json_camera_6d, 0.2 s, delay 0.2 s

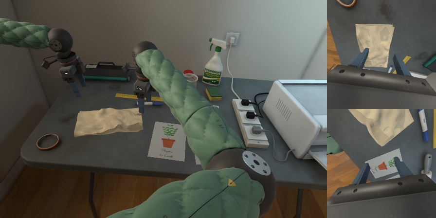R -71 -20 844, -6 78 62, 28 -59 76, 70. L -346 -85 900, 12 77 62, 1 -63 78, 70. Camera 685, 6 -78 -63
{"right": {"position": [-0.071, -0.020, 0.844], "rotation": [-0.957, -0.221, 0.186, 0.283, -0.587, 0.758], "gripper": 0.070}, "left": {"position": [-0.346, -0.085, 0.900], "rotation": [-0.993, 0.088, 0.082, 0.009, -0.627, 0.779], "gripper": 0.070}}

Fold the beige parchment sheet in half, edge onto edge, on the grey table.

{"done": true}
